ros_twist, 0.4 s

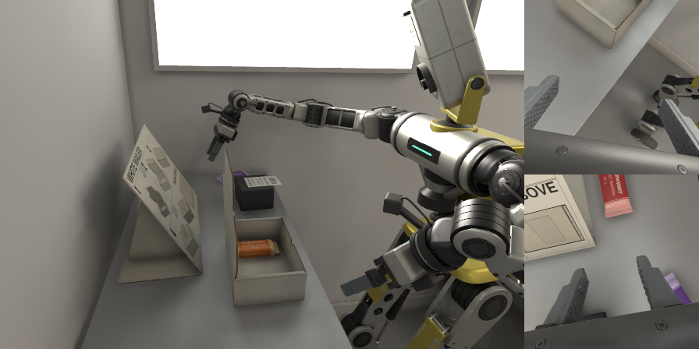R 588 -443 143, 46 0 -89, 0 -100 0, 54. L 374 269 167, 26 -59 -77, -92 -40 0, 110. Base. Camera 675 694 551, -21 -90 -39, -98 22 3

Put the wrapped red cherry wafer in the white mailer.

right_twist: {linear: {x: 0.009, y: -0.043, z: 0.002}, angular: {x: -0.01, y: 0.02, z: -0.01}}
right_gripper: {position: 0.054}
left_twist: {linear: {x: 0.000, y: 0.000, z: 0.000}, angular: {x: 0.00, y: 0.00, z: 0.00}}
left_gripper: {position: 0.110}
cmd_vel: {linear: {x: 0.000, y: 0.000}, angular: {z: 0.000}}
